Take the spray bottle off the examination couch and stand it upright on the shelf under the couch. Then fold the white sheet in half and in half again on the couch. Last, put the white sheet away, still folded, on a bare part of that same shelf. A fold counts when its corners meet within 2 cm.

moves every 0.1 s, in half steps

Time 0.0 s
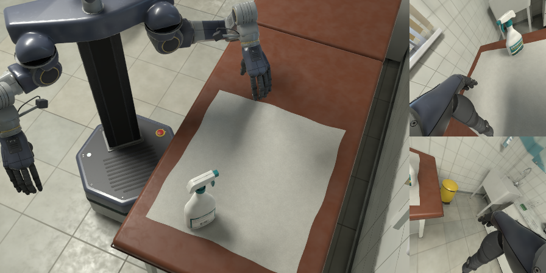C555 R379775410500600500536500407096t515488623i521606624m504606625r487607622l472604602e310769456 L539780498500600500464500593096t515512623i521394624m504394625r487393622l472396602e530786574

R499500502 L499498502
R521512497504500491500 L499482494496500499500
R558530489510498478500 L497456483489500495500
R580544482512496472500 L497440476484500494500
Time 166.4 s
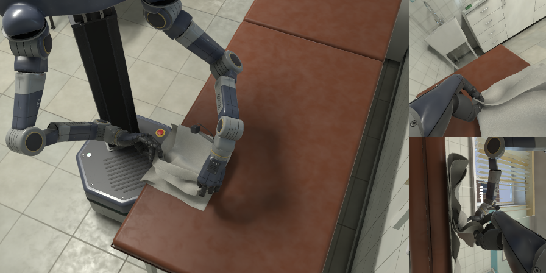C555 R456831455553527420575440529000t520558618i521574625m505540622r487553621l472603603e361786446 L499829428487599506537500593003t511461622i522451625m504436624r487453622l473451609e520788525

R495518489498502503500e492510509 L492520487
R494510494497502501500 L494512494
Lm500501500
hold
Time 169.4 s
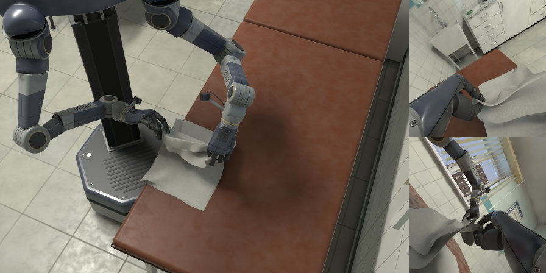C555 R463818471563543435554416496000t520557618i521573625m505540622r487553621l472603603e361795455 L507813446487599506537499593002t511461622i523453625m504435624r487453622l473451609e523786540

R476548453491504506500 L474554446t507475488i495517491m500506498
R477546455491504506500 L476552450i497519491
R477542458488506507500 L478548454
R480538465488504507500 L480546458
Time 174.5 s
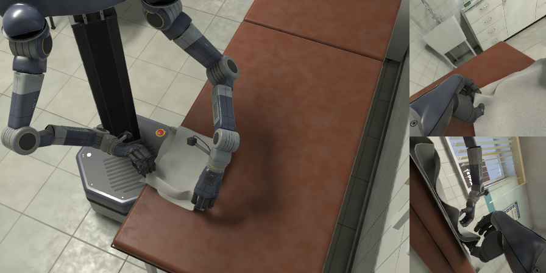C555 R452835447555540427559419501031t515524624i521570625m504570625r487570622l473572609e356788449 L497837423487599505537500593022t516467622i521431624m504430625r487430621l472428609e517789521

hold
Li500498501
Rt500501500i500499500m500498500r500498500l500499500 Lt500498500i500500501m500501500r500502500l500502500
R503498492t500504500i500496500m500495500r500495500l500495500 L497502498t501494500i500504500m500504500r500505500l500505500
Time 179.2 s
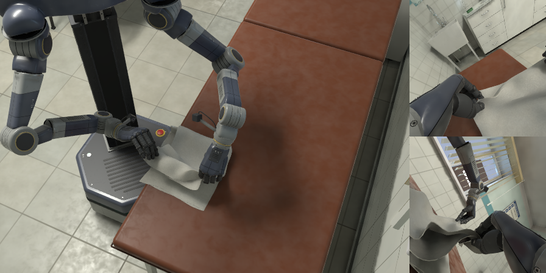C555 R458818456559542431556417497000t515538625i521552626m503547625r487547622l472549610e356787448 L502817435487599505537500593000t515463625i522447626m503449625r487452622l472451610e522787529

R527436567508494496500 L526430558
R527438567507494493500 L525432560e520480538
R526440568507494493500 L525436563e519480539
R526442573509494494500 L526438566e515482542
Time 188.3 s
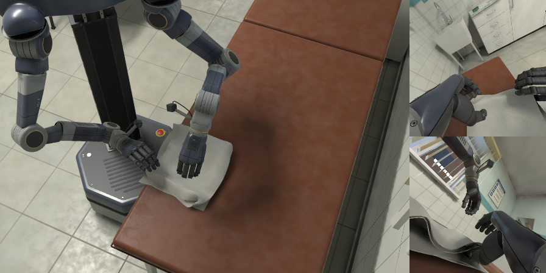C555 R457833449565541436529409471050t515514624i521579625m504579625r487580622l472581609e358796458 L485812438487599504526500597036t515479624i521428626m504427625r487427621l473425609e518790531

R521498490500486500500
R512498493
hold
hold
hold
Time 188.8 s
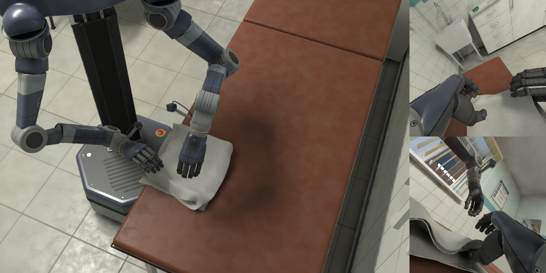C555 R460833448568541439530409473050t515514624i521579625m504579625r487580622l472581609e359795455 L485812439487599504526500597036t515479624i521428626m504427625r487427621l473425609e518790531

hold
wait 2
R495500489
R488500478500502500500e497488486
R486498474
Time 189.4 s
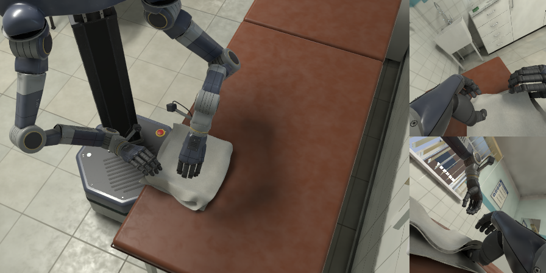C555 R458833445568541439530409473050t515514624i521579625m504579625r487580622l472581609e359794454 L485812439487599504526500597036t515479624i521428626m504427625r487427621l473425609e518790531

R487498477500502500500
R484498477500504500500
R483498479500506500500
R484498477500506500500
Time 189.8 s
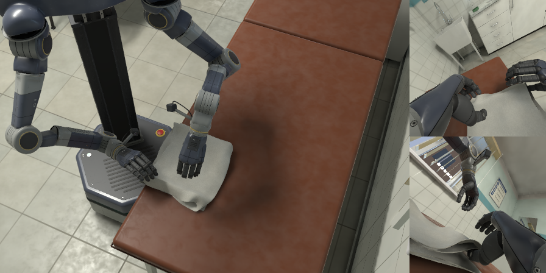C555 R455833439565541436529409471050t515514624i521579625m504579625r487580622l472581609e356792452 L485812439487599504526500597036t515479624i521428626m504427625r487427621l473425609e518790531

R482498476500506500500
R481498475500508500500
R478496475500510500500
R475496476500510500500
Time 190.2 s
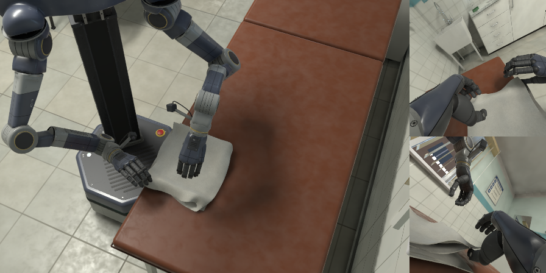C555 R451832434561541433527409469050t515514624i521579625m504579625r487580622l472581609e354791452 L485812438487599504526500597036t515479624i521428626m504427625r487427621l473425609e518790531

R470496480500512500500e488496499
R461494493500520500500e484504509
R453494509502526501500e481514521
R455502527503526502500
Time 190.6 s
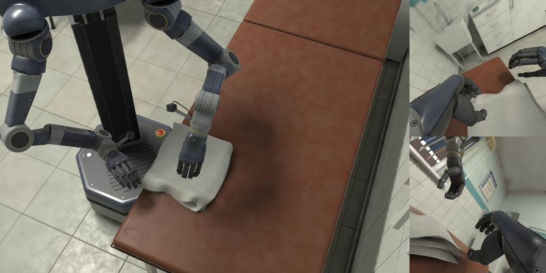C555 R441831433550542424523409465050t515514624i521579625m504579625r487580622l472581609e350792455 L485812438487599504526500597036t515479624i521428626m504427625r487427621l473425609e518791531

R464508539503522502500
R478516548503518502500
R488522554503516502500
R490524558503514502500e524528533
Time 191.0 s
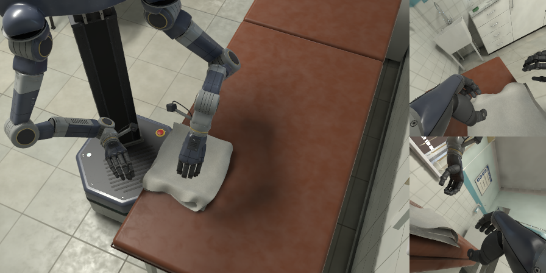C555 R436836444539545420519411459050t515514624i521579625m504579625r487580622l472581609e350799463 L485812439487599504526500597036t515479624i521428626m504427625r487427621l473425609e519790531

R490522554503512502500e530520520
R493514532503506502500e521510512
R498504511e508502503
hold
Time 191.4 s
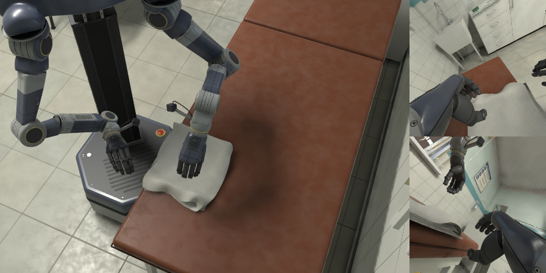C555 R435838450535547419519412457050t515514624i521579625m504579625r487580622l472581609e354801466 L485812438487599503526500597036t515479624i521428626m504427625r487427621l473425609e518790531

hold
hold
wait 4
R518490534498488499500t500504500i500499500r500497500l500497500e518498491
R538482569497476498500t501513499i500495500m500497500e537498484
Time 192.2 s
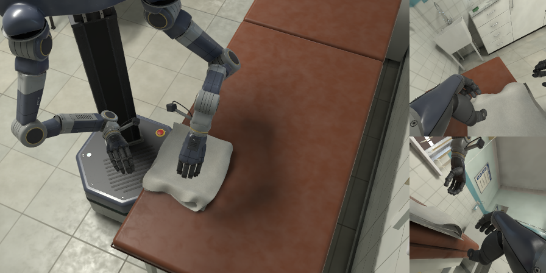C555 R437837452538547420520412458049t515515624i521579625m504579625r487579622l472581609e356801465 L485812438487599504526500597036t515479624i521428626m504427625r487427621l473425609e518790531

R545482583498470499500t500504500i500499500m500499500l500498500e541500489
R543484582498468499500t501512498i500494499m500496499e532502495
R543488580497464498500t499495500i500500501m500499500e528500497
R544492578499462497500e526500498
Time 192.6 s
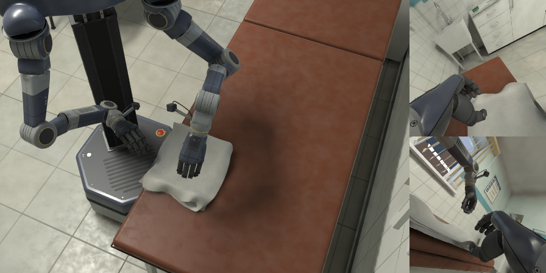C555 R448834471557545431529411466035t516525623i521574625m504576625r487577622l472579609e364801464 L485812439487599504526500597036t515479624i521428626m504427625r487427621l473425609e519790531

R543494575499462497500t499492501i500502501e524500497
R542496574498462499500e524500497
R539498567497464498500e522498496
R535498560498466496500e522496496
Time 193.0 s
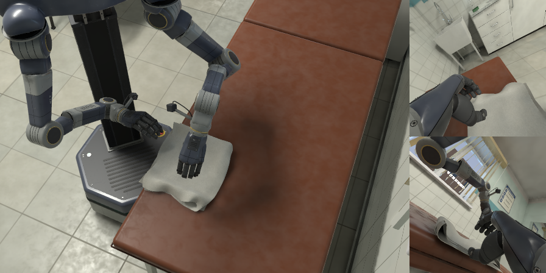C555 R458833487574543449536410476044t515517624i521576626m504576625r487577622l472579609e369801464 L485812439487599504526500597036t515479624i521428626m504427625r487427621l473425609e519790531

R528498548499470497500
R522500539499476497500
R518500534499480497500
R518500531499482497500
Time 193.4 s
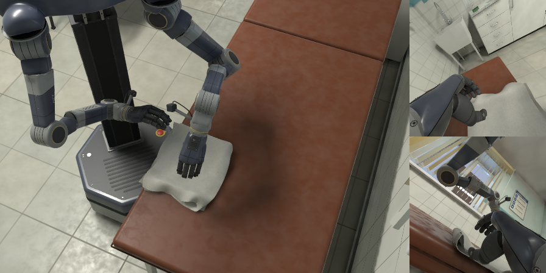C555 R465833497584541464538409483044t515517624i521576626m504576625r487577622l472579609e373801463 L485812438487599504526500597036t515479624i521428626m504427625r487427621l473425609e518790531

R509500518
hold
R499498502500498500500
hold
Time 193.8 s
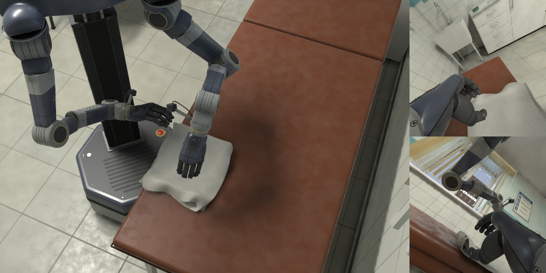C555 R466833499585541467538409486044t515517624i521576626m504576625r487577622l472579609e373801463 L485812439487599503526500597036t515479624i521428626m504427625r487427621l473425609e518790531

hold
R505504503
R513506506
R515504503
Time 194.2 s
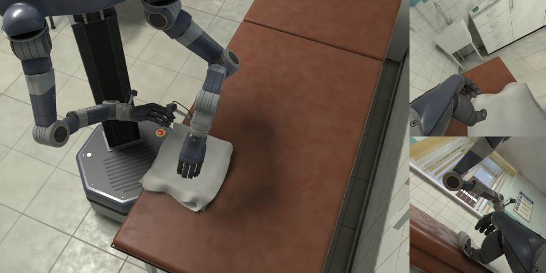C555 R468834500585541468538409486044t515517624i521576626m504576625r487577622l472579609e374801464 L485812439487599504526500597036t515479624i521428626m504427625r487427621l473425609e518790531

R516502498
R515502496
R515500496
R516498494
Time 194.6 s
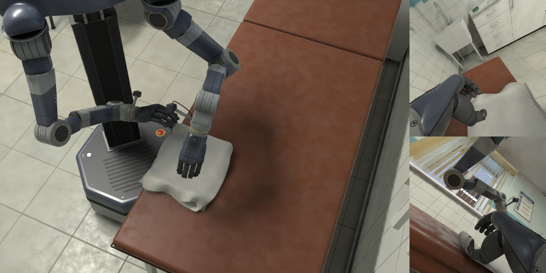C555 R472834499585541468538409486044t515517624i521576626m504576625r487577622l472579609e374802465 L485812439487599504526500597036t515479624i521428626m504427625r487427621l473425609e518790531

R516498494
R517498492
R518498491
R518500491e513498499
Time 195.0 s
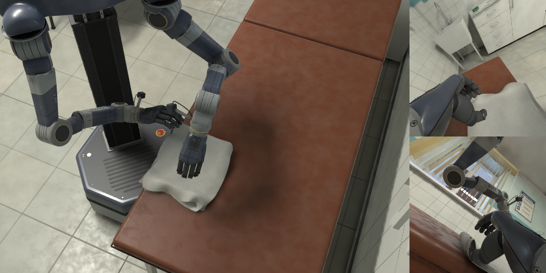C555 R476834497585541468538409486044t515517624i521576626m504576625r487577622l472579609e376802466 L485812439487599504526500597036t515479624i521428626m504427625r487427621l473425609e518790531

R518500491
R520498492
R518498491
R511498495
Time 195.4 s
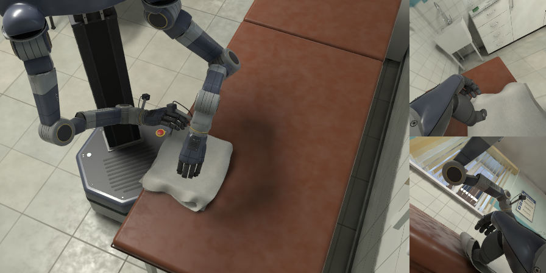C555 R481834495585541468538409486044t515517624i521576626m504576625r487577622l472579609e378802466 L485812439487599504526500597036t515479624i521428626m504427625r487427621l473425609e518790531

hold
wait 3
R497500501t500504500i500495500m500496500r500496500l500495500
R496502499t500505500i500494500r500495500l500494500
R496504499t500505500i500494500m500495500r500495500l500494500
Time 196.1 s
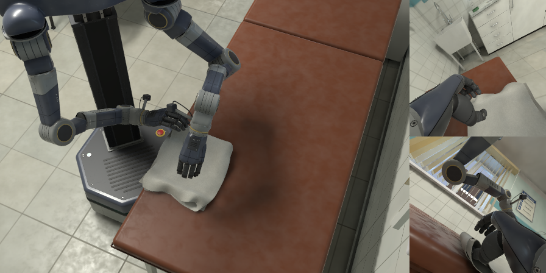C555 R481834494585541468538409486038t515520624i521572626m504573625r487574622l472575609e378802466 L485812439487599503526500597036t515479624i521428626m504427625r487427621l473425609e518790531

R496504499t500504500i500494500m500496500r500495500l500495500
Rt500504500i500494500m500495500r500495500l500495500
R496502499t500504500i500494499m500496500r500495500l500495500
R496504499t500504500i500493499m500496500r500495500l500495500
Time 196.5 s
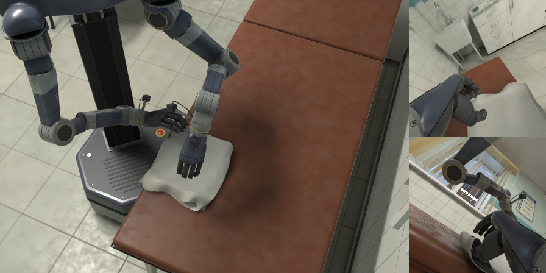C555 R480835494585541468538409486026t515525624i521565626m504568625r487567622l472568609e377802466 L485812439487599503526500597036t515479624i521428626m504427625r487427621l473425609e518790531

R496504499t500504500m500496500r500495500l500495500
R496502499t500504500i500496500m500496500r500495500l500495500
R496502499t500504500i500497500m500495500r500495500l500495500
R496502499t500504500i500497500m500495500r500494500l500495500
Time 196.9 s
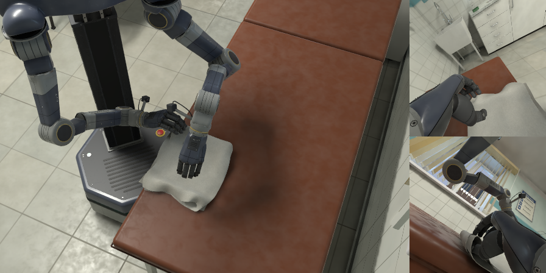C555 R480836494585541468538409486016t515530624i521559625m504563625r487561622l472562609e377802466 L485812439487599503526500597036t515479624i521428626m504427625r487427621l473425609e518790531

R496504499t500505500i500496500m500495500r500494500l500495500
Rt500505500i500496500m500495500r500494500l500495500
R496502502t500505500i500496500m500495500r500494500l500495500
R494502501t500505500i500496500m500495500r500494500l500495500
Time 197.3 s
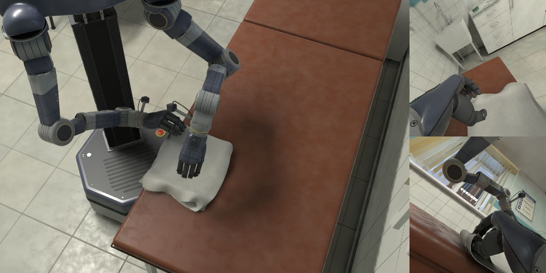C555 R479837494585541468538409486006t515535625i521556626m504556625r487554622l472556609e377802466 L485812439487599504526500597036t515479624i521428626m504427625r487427621l473425609e518790531

R496504499t500505500i500495500m500495500r501494500l501495500
Rt500506500i500493499m500495500r501495500l501495500
Rt500507500i500497499m500495500
Rm500494499l500498500
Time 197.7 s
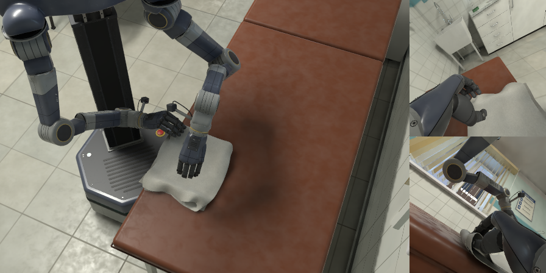C555 R479837494586541468538409486003t515536626i522557627m504552626r488547622l473550609e377802466 L485812439487599503526500597036t515479624i521428626m504427625r487427621l473425609e518790531

Rt501512496i499489497m500497498
Rt502525490i498481494m500493496
Rt504536482i497474490m501490494
Rt504538481i497474489m501489494
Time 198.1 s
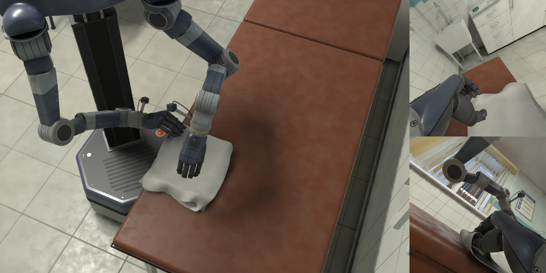C555 R479837494586540468538408486000t515539626i522555627m503552626r488547622l473549609e377802466 L485812439487599503526500597036t515479624i521428626m504427625r487427621l473425609e518790531

hold
hold
Ri498475489m502489494
hold
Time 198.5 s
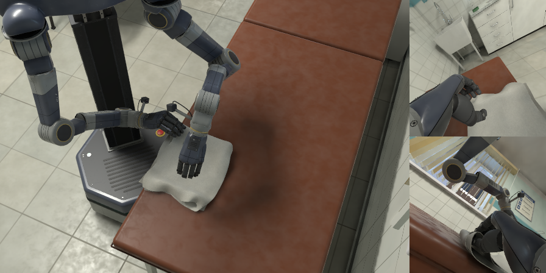C555 R479837494586540468537408486000t515539625i521555627m503552626r488547622l473549609e377802466 L485812439487599504526500597036t515479624i521428626m504427625r487427621l473425609e518790531

hold
hold
hold
R500502507
R501504513
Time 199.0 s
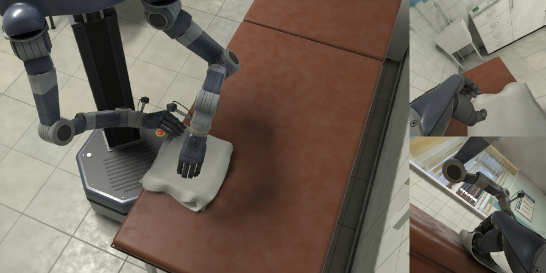C555 R479837494586540468537408486000t515539625i522555627m503552626r488547622l473549609e377802467 L485812439487599504526500597036t515479624i521428626m504427625r487427621l473425609e518790531

R502504516
R503502517
R503502517
R503502514
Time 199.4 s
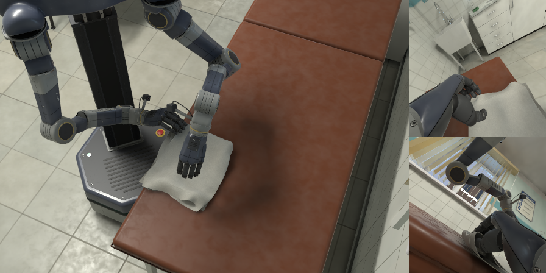C555 R480837497586540468538409486000t515539625i522555627m503552626r488549623l473549609e378804470 L485812439487599503526500597036t515479624i521428626m504427625r487427621l473425609e518790531

R501502510
hold
hold
hold
R492500504
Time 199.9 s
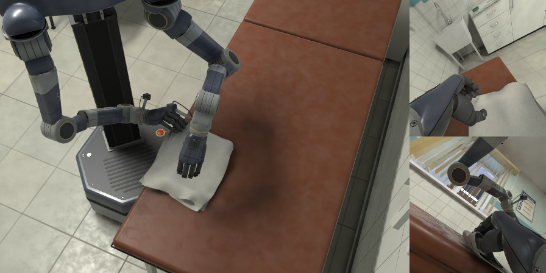C555 R480838498585541468538409486000t515539625i522555627m503552626r487549623l473549609e378804470 L485812439487599504526500597036t515479624i521428626m504427625r487427621l473425609e518790531

R486500510
R484502513
R483502515e500500500
R481500514e501500498
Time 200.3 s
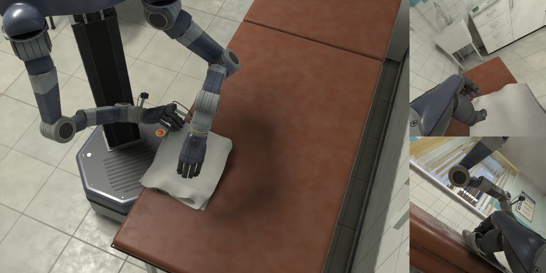C555 R477838500585540467538409486000t515539625i522555627m503553626r487549623l473549609e377804471 L485812439487599504526500597036t515479624i521428626m504427625r487427621l473425609e518790531

R482500512
R490502508
hold
hold
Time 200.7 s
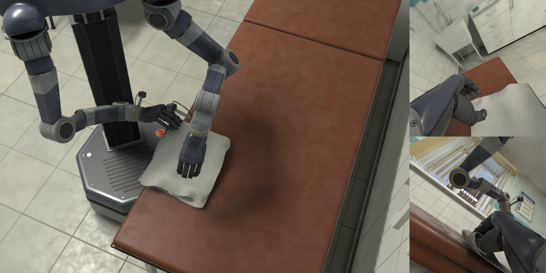C555 R476838502586540468538409486000t515539625i522555627m503553626r487549623l473549609e377804471 L485812439487599504526500597036t515479624i521428626m504427625r487427621l473425609e518790531

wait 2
R498498499
R499496494500502500500t504531485i497480492m501491495r500500499l499502500
R498494492t502512494i499496498m501501498r500508499l499509501
R499494490t500494499i498508499m501511500r500511499l499515501
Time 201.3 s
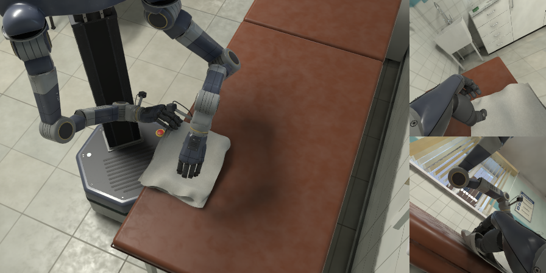C555 R476837501585540467538408486000t515539625i523554627m504554626r487552623l472552610e377804470 L485812439487599503526500597036t515479624i521428626m504427625r487427621l473425609e518790531

R501494488502502501500t500489499i498511499m500511499r500513499l500516500
R499494487500504500500t500487500i498512499m500511500r500510499
R496496481500506500500t500492500i500506499m500505499r500506500l501505499
R492496473500508500500t500498500m500501500
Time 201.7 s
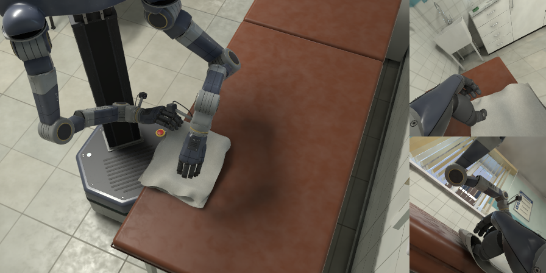C555 R475837497584541465538409484024t515528624i521566625m504566625r487565621l472568609e376804469 L485812439487599504526500597036t515479624i521428626m504427625r487427621l473425609e518790531

R486496467500508500500i500499500
R484498463500510500500
R484500460500512500500
R484500463498512499500
